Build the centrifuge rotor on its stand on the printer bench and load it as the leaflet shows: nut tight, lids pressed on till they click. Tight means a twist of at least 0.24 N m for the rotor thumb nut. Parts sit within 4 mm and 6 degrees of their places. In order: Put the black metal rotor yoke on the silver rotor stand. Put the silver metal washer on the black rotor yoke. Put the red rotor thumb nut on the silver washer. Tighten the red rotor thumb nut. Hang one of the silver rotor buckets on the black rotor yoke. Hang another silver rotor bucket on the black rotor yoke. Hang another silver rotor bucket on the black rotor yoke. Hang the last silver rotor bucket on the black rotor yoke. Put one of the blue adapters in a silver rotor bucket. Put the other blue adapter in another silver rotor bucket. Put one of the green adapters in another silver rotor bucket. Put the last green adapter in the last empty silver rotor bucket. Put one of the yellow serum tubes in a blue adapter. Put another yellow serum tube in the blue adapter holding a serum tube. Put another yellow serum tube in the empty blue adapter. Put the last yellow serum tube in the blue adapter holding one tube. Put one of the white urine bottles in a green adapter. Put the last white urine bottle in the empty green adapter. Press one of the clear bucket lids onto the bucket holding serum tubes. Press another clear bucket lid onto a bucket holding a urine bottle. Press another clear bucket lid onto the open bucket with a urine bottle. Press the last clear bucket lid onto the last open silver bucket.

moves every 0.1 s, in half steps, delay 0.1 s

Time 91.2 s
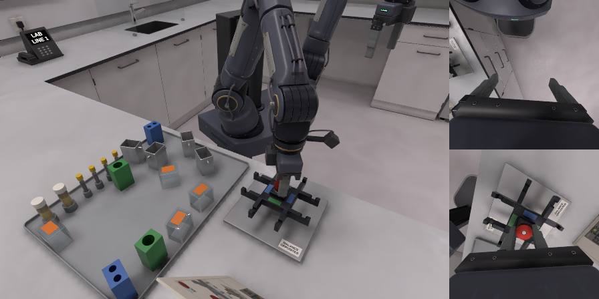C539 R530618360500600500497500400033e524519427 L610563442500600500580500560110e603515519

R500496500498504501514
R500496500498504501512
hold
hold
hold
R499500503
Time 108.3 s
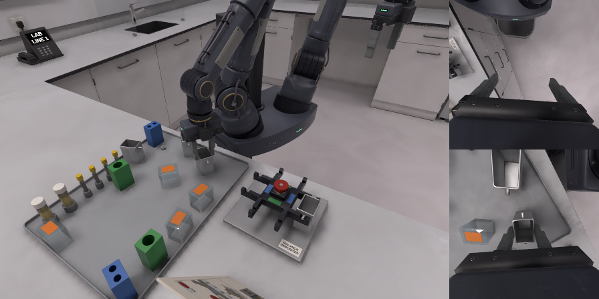C539 R479627403500600500591500543042e523515443 L610563442500600500580500560110e603515519

hold
R500496500500500500493
R500480500
R498460501
R499436503
R499424503500498500500
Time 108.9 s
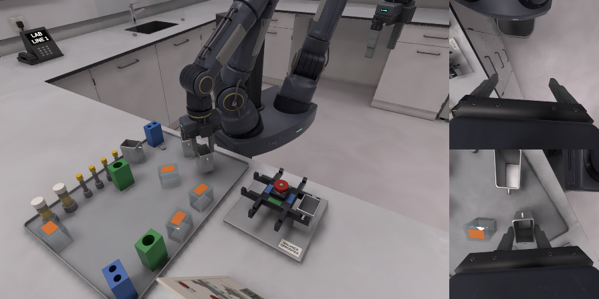C539 R479621403500600500591500543042e529517447 L610563441500600500580500560110e603515519

R501432502500496500500
R501452502502494499500
R500474500
R498492501500498500500
hold
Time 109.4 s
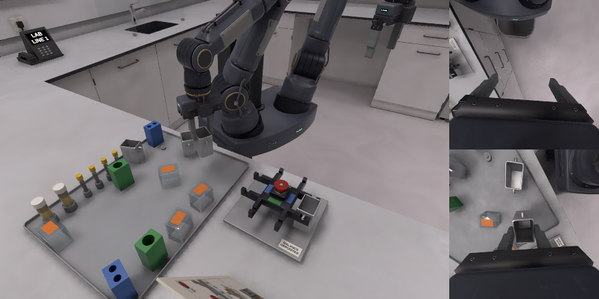C539 R480608403500600500589500545042e534519451 L610563442500600500580500560110e603515519

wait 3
R498500501
hold
R498500501
hold
hold
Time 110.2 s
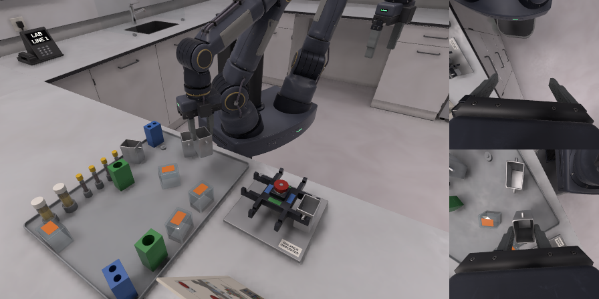C539 R479608403500600500589500546042e534519451 L610563442500600500580500560110e603515519

R504480500501496502500
R513460495501490502500
R535448485504482503500
R557450475504478503500
R577470466504478503500
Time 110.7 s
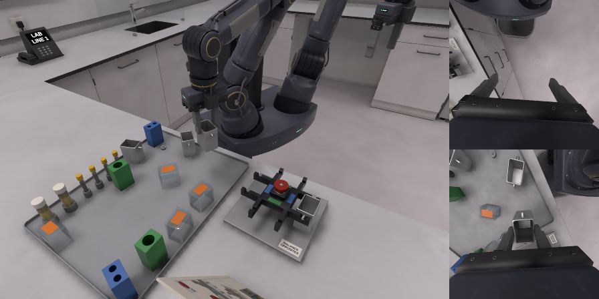C539 R487598400497600502583501556042e538521456 L610563442500600500580500560110e603515519

R590494459504480503500
R595508457504480503500e526514502
R598514457501480502500e527514494
R598518457503480501500e524514489
R596518458503482501500e522514481
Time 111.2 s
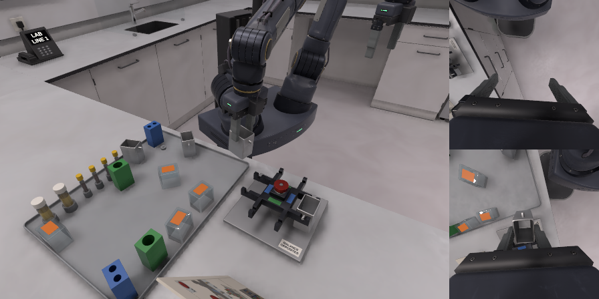C539 R510600389493600505572501570042e544524457 L610563441500600500580500560110e603515519

R593516458503482501500e524516477
R593514458503482501500e526516472
R584514462503484501500e526518472
R574512468503486501500e525518475
R552508478502490499500e517514481
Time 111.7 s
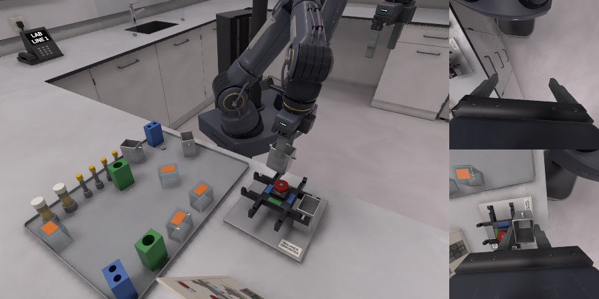C539 R535604378490599507559500580042e551529451 L610563442500600500580500560110e603515519

R533506486501494497500
R513502495499496498500
hold
R498498501500500500500
hold
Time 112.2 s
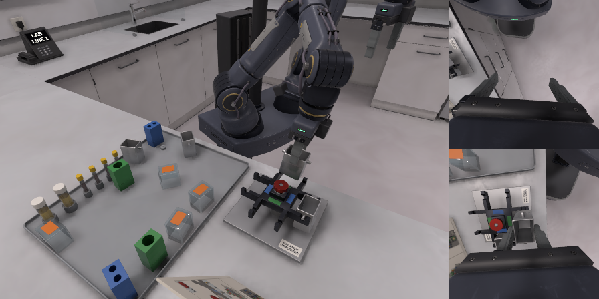C539 R542605375490599507556500583042e553531448 L610563442500600500580500560110e603515519

hold
hold
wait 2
R500506500
R500512500
R500514500
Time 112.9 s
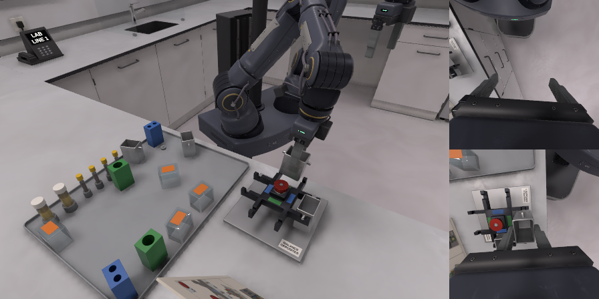C539 R542606375490599507556499583042e554531447 L610563442500600500580500560110e603515519

R500512500
R502508499
R505506497
R502508499499500498500
R498508501495500496500
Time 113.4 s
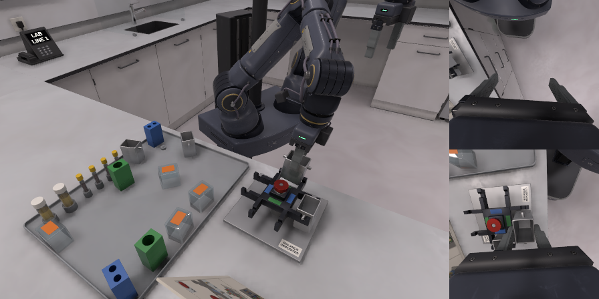C539 R542610374490599508556499583042e555532446 L610563442500600500580500560110e603515519

R495512503491500489500
R494516506490500487500
R494520506491500489500
R495524503496500493500e500500500
R497528502498500497500
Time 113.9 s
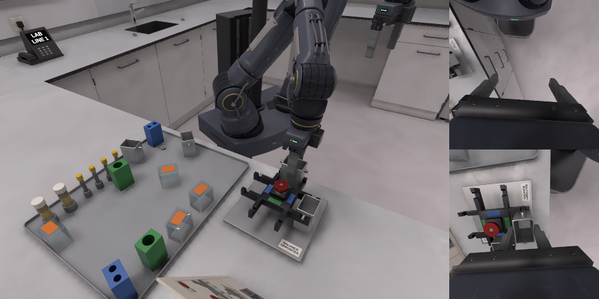C539 R541614375498600501556500583042e552530448 L610563442500600500580500560110e603515519

R497532502498500497500
R497532504
R499532503
R499524503
R498516501
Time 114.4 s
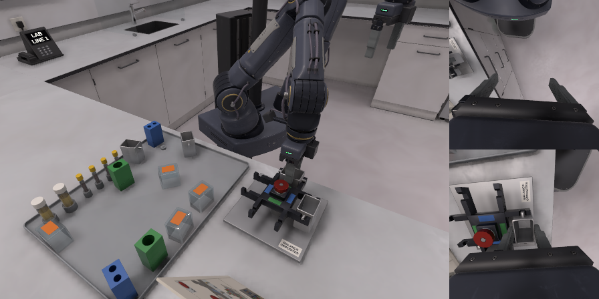C539 R541623376500600501556499583042e553531446 L610563442500600500580500560110e603515519

hold
hold
R498500501
hold
hold
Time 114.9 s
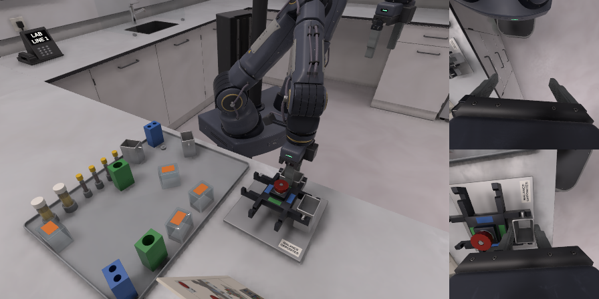C539 R541625375500600500556499583042e553531445 L610563442500600500580500560110e603515519

hold
hold
hold
R498502501500500500514
R498502501500500500511
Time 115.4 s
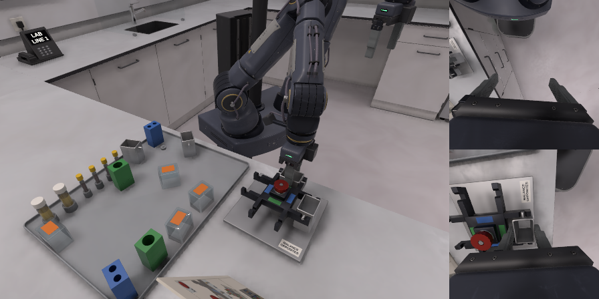C539 R541625375500600501556499583042e553531445 L610563442500600500580500560110e603515519

hold
hold
hold
hold
R497488499
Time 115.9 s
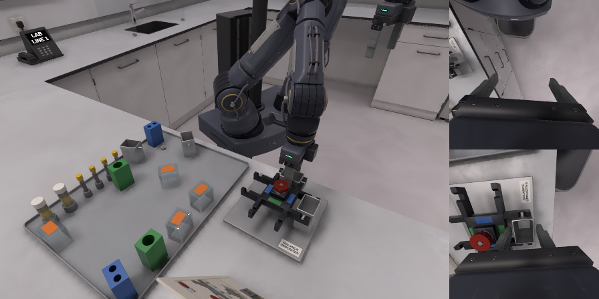C539 R541625376500600501556499583052e553531444 L610563442500600500580500560110e603515519

R497472499e500496512
R496468500498502501500e483484511
Re457468501
Re438458487
R498498501e433460482
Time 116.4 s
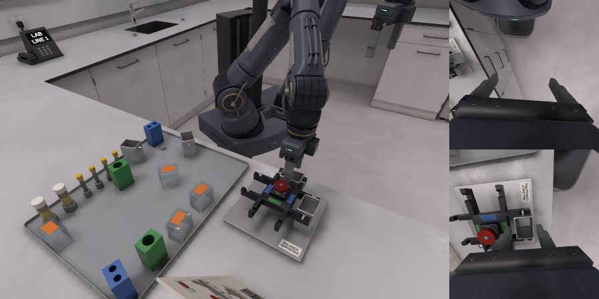C539 R541620376500600500557500582053e549527446 L610563442500600500580500560110e603515519

Re431464479
Re433470478
Re435476477
Re435480474
Re437484473
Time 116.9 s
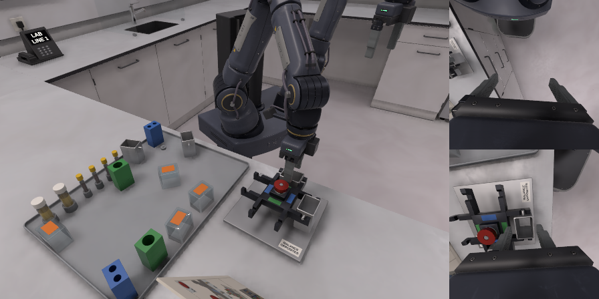C539 R541620375500600500557500582053e530518440 L610563442500600500580500560110e603515519

Re442488473
Re443492472
Re446496473
Re449498474
Re454500475
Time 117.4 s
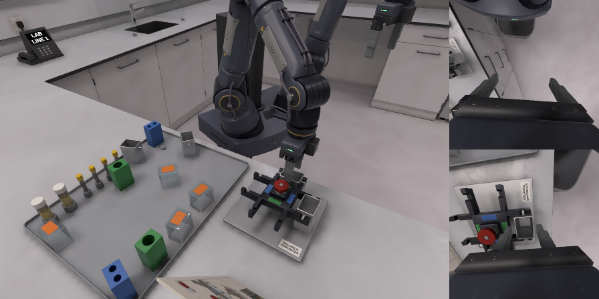C539 R541620375500600500557500582053e514515433 L610563442500600500580500560110e603515519

Re459502475
Re462504477
Re465504478
Re468506479
Re470506480
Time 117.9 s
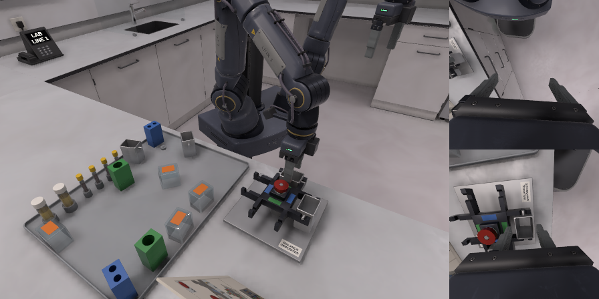C539 R541620375500600500557500582053e501516426 L610563442500600500580500560110e603515519

Re471508482
Re474508482
Re477508483
R499498503500500500506e478506485
R492474507499506498500e467502502
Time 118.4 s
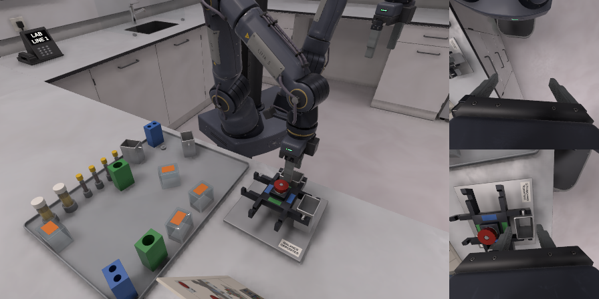C539 R541620375500600500557500582053e494518421 L610563441500600500580500560110e603515519

R481442515499516498500e452494529
R456438529500522500500
R432460542500522500500
R419484552502522499500
R412498556502522499500
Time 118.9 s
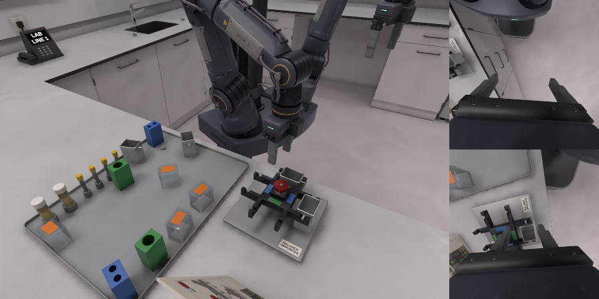C539 R530609382501600499569500572059e481517431 L610563442500600500580500560110e603515519

R410506557501520502500
R408506558501520502500
R410504557501520502500
R408506558501520502500
R408506558500520500500
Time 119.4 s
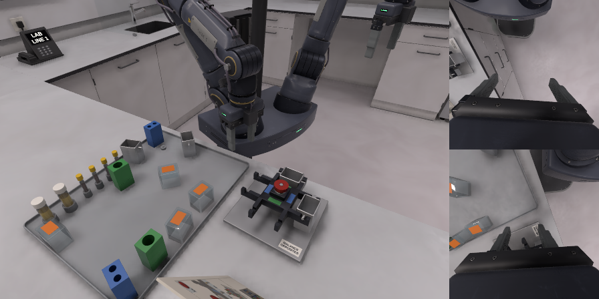C539 R505611397501600500582500557059e463521453 L610563441500600500580500560110e603515519

R408506558500520500500
R408504558501520502500
R408504558501520502500e484550603
R407504556501520502500e493552600
R409508555501520502500
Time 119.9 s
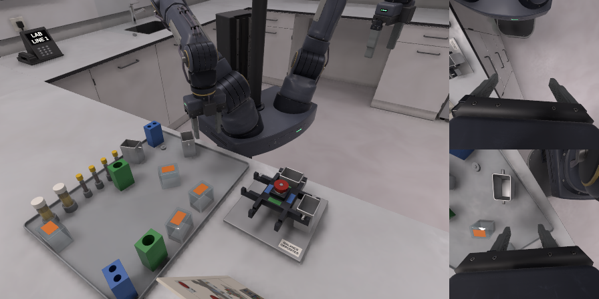C539 R480612413501600499591499541059e454532482 L610563442500600500580500560110e603515519

R420518549501518502500
R435528540501516502500
R454530528501514502500
R470526516501508502500
R486516508501504502500
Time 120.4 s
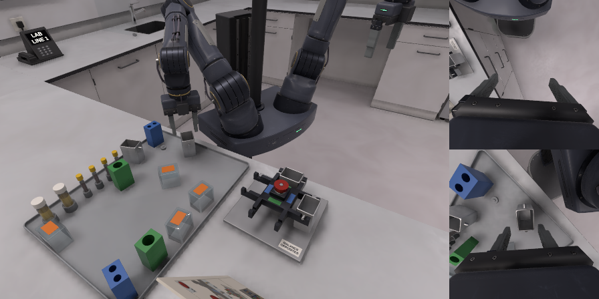C539 R463619424501600499596499526059e457542500 L610563442500600500580500560110e603515519

hold
hold
hold
hold
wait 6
R507506505
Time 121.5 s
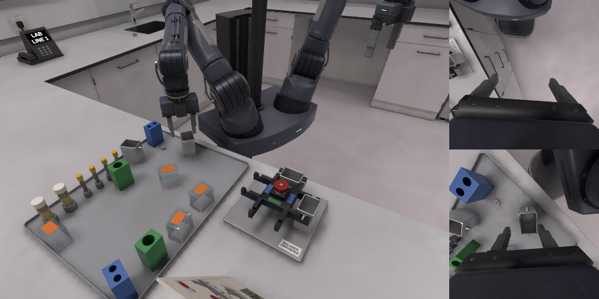C539 R462620424500600500597500525059e457542500 L610563442500600500580500560110e603515519

R513512511
R511520512
R507526508e493504499
R502522503e492504493
R500516500
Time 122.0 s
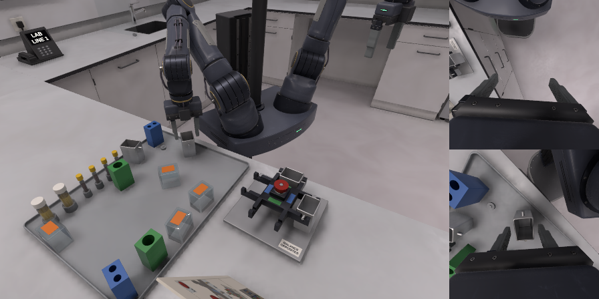C539 R464625426500600500597500525059e457543501 L610563442500600500580500560110e603515519

R500508500
hold
hold
R500500500500500500493
hold
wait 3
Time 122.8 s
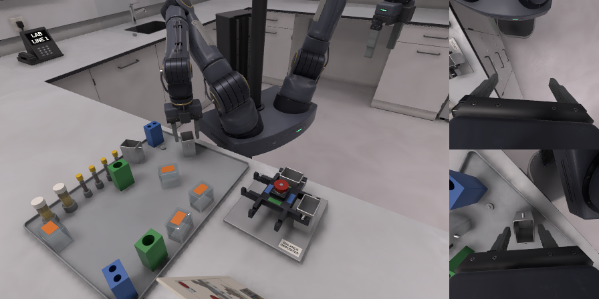C539 R464627426500600500597500525059e457542500 L610563442500600500580500560110e603515519

R501500502500500500493
hold
R500498500500500500493
hold
R500498500500500500493
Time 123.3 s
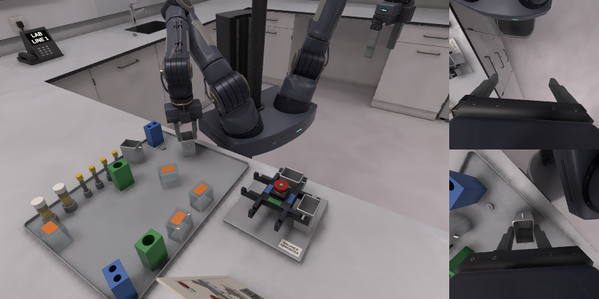C539 R464627426500600500597500525042e457542500 L610563442500600500580500560110e603515519

R500496500
R500480500500500500493
R500460500
R500436500500498500500
R500422500
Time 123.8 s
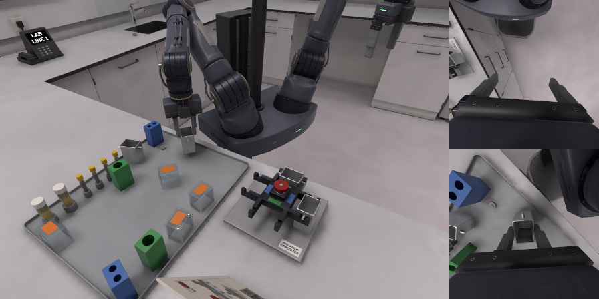C539 R464621426500600500597500525042e458543501 L610563442500600500580500560110e603515519

R503432498500496500500
R503452498503492501500
R503478498
R502492499500498500500
hold
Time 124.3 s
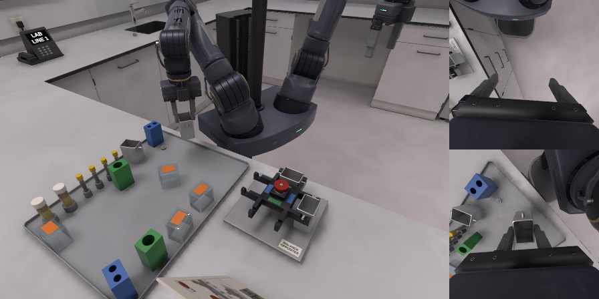C539 R464608426500600501595500530042e460543503 L610563442500600500580500560110e603515519

hold
R503484494500496500500e491500491
R510468485501492502500
R524460464502484503500
R540462444504480503500
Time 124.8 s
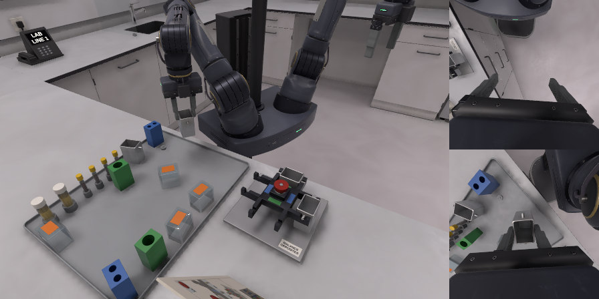C539 R466603423499600501594501534042e459542502 L610563442500600500580500560110e603515519

R550476429503480501500
R558494422501480502500
R558504420501480502500
R557506418501482502500
R558506415501482502500
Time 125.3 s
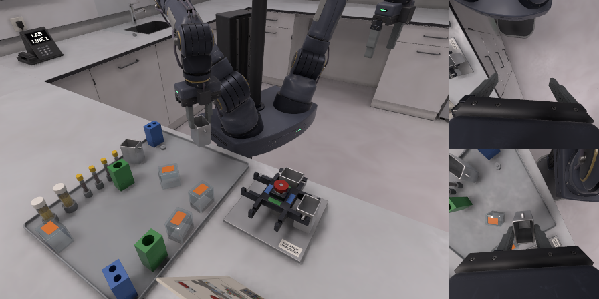C539 R480600403496600503586502551042e457528477 L610563442500600500580500560110e603515519

R558506415501482502500
R557506418500482500500
R557506418500482500500
R557506418503482501500
R557506418503482501500
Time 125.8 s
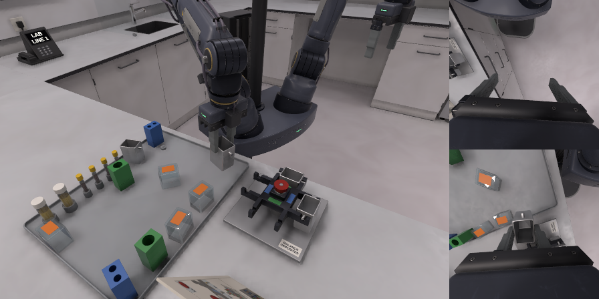C539 R496602380494600505576501565042e468518448 L610563442500600500580500560110e603515519

R557506421501482502500
R557506421501482502500
R556506419501482502500
R553506423503484501500
R546506431503484501500
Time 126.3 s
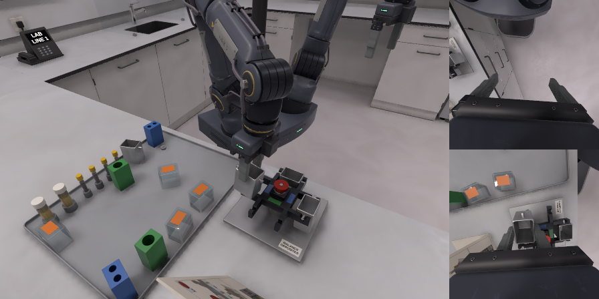C539 R513604355491599507562500578042e490519419 L610563441500600500580500560110e603515519

R539504439500486500500
R529502457500490500500
R519500476
R508498489500498500500
R502498499
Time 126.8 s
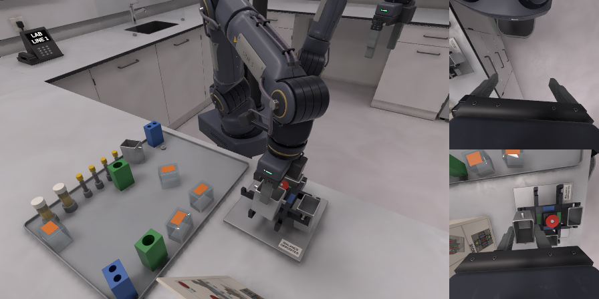C539 R521605344490599508556499583042e498524409 L610563441500600500580500560110e603515519

R499498503
hold
hold
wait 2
R498496505
hold
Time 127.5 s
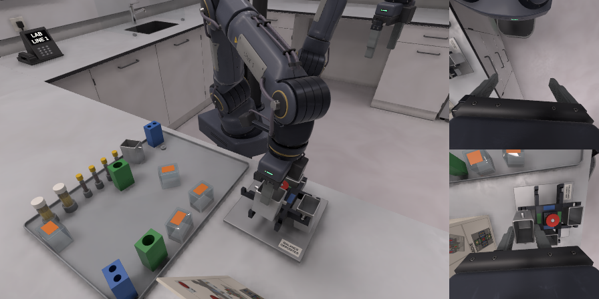C539 R520605344490599508556499583042e498524409 L610563441500600500580500560110e603515519

hold
hold
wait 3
R500504500
R502512499
R500514500
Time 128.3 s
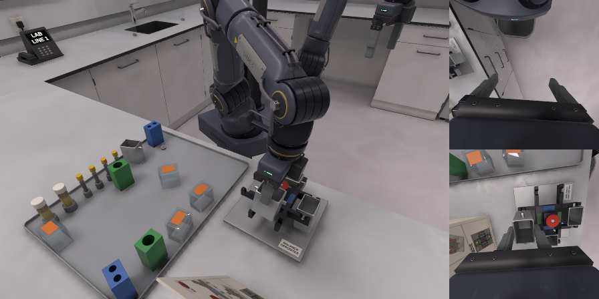C539 R520606344490599508556499583042e498524409 L610563441500600500580500560110e603515519

R501510502
R504508500
R508508498
R503508498496500497500
R501508502494500494500
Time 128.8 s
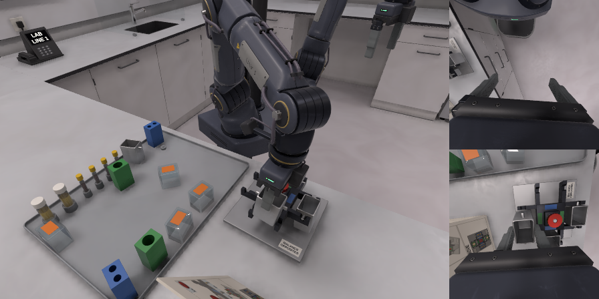C539 R521610344490599508556499583042e499525408 L610563441500600500580500560110e603515519

R497510504491498489500
R496514505490498487500
R496518505493500488500
R497524504496500493500
R497530504497500495500
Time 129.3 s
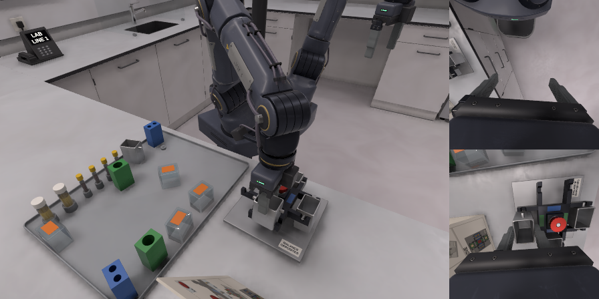C539 R520614344498600502556499583042e495523410 L610563441500600500580500560110e603515519

R497532504
R499532503
R499530503
R499524503
R499516503
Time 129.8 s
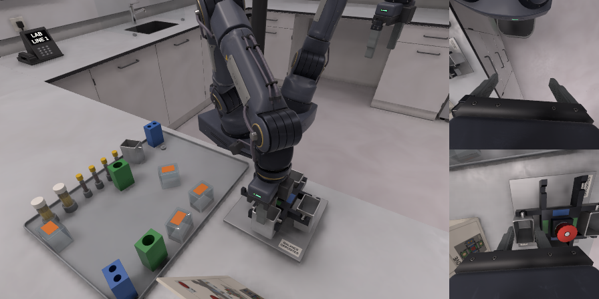C539 R520623344500600501556499583042e496525408 L610563441500600500580500560110e603515519

R498506501497500499500
hold
hold
hold
hold
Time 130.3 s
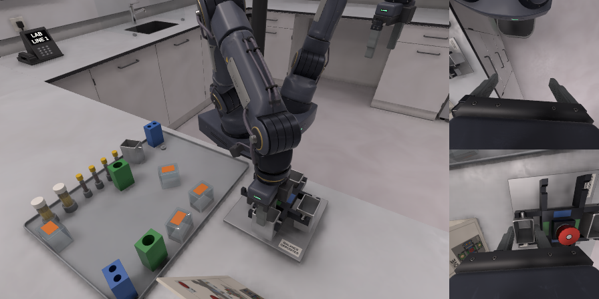C539 R520625345500600500556500583042e496525407 L610563442500600500580500560110e603515519

hold
R498502501500500500514
R498502501500500500511
hold
hold
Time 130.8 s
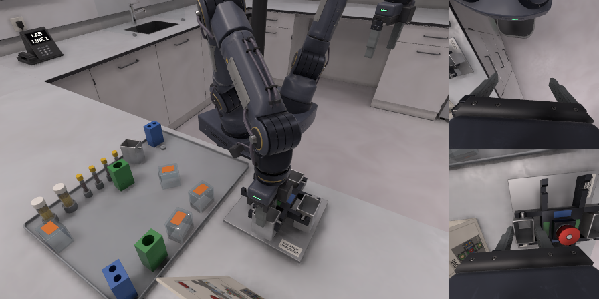C539 R520625344500600500556499583053e496525407 L610563441500600500580500560110e603515519

hold
hold
R499488503
R499470503500504500500
R497454504500514500506
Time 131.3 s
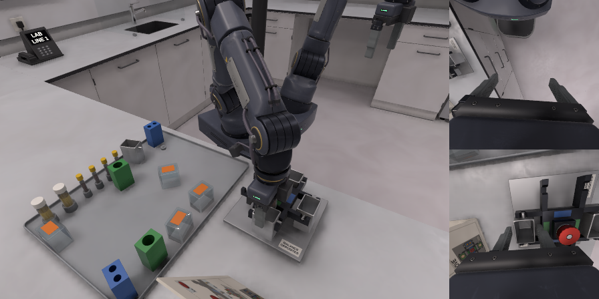C539 R520622344500600500557499582053e495524408 L610563441500600500580500560110e603515519

R494448506500526500500
R490450510500534500500
R484458516500536500500
R473466522500538500500
R467476527500536500500
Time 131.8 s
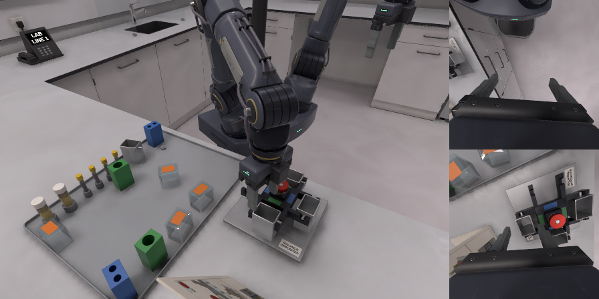C539 R517611347501600500577500564059e493521414 L610563441500600500580500560110e603515519

R460484531500536500500
R455492534500536500500
R450498537500538500500
R446500539501538502500
R446500539501536502500
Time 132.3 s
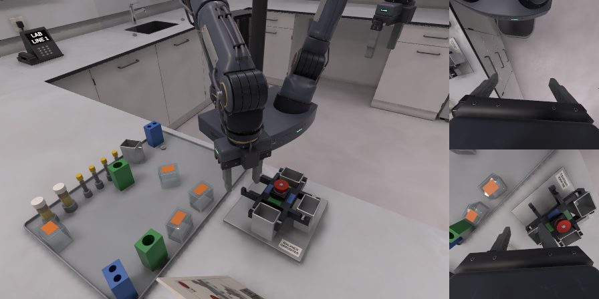C539 R505609355501600500594500533059e485518424 L610563441500600500580500560110e603515519

R447500541500536500500
R447502541500536500500
R446502539500536500500
R444500540500538500500
R445500542500538500500
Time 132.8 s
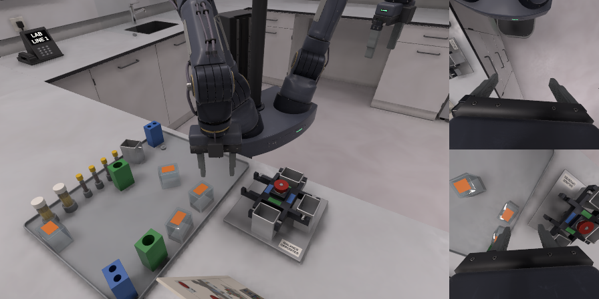C539 R488609367500600499600500495059e476517437 L610563441500600500580500560110e603515519

R445500542500536500500
R445502542500536500500
R445502542501538502500
R447502541503538501500
R448502538500536500500
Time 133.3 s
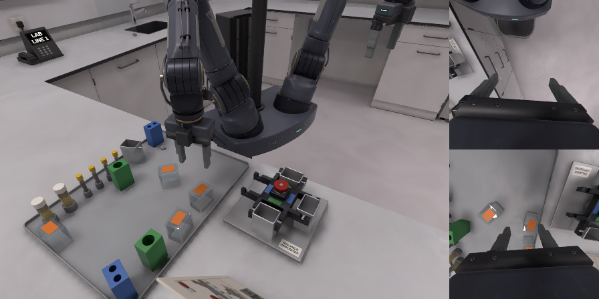C539 R475610377500600500593500464059e471517447 L610563442500600500580500560110e603515519

R445502542500538500500e486506540
R447500541500536500500
R447502541500536500500
R444502540500538500500
R446500539500538500500
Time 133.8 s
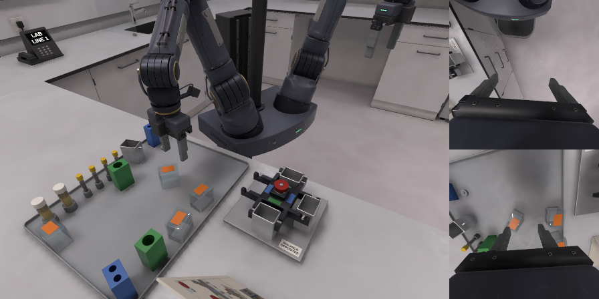C539 R460611387500600499575499434059e469518457 L610563442500600500580500560110e603515519

R446500539501536502500
R446502539501536502500
R448504538500536500500
R449502540500536500500
R447502541500538500500
